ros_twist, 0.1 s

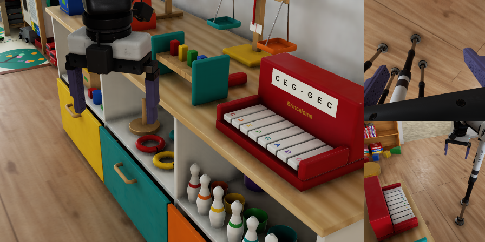R 298 -302 225, 1 0 -100, -4 -100 0, 110. Camera -307 -571 551, 85 23 -47, 26 -97 0

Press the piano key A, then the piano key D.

twist: {linear: {x: 0.171, y: -0.161, z: -0.031}, angular: {x: -0.06, y: -0.11, z: -0.38}}
gripper: {position: 0.070}
